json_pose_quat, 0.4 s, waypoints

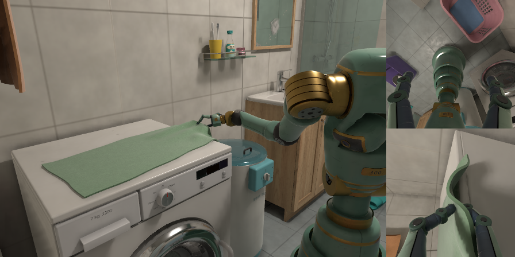R -390 -462 881, -11 -98 -14, -20 16 -97, 0, tips 0 1 91, 0 8 97. L 358 -3 1022, 0 0 -100, 0 -100 0, 83, tips 0 50 96, 0 -49 97. Camera 711 -394 1204, -95 -8 -30, -7 100 -3
{"right": {"position": [-0.390, -0.462, 0.881], "rotation": [0.107, 0.043, -0.754, 0.647], "gripper": 0.000, "thumb": [0.000, 0.001, 0.091], "index": [0.000, 0.008, 0.097]}, "left": {"position": [0.358, -0.003, 1.022], "rotation": [0.001, -1.000, 0.000, 0.001], "gripper": 0.083, "thumb": [0.000, 0.050, 0.096], "index": [0.000, -0.049, 0.097]}}

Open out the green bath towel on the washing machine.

{"right": {"position": [-0.390, -0.459, 0.866], "rotation": [0.081, 0.031, -0.744, 0.663], "thumb": [0.000, 0.017, 0.079], "index": [0.000, -0.028, 0.063]}}
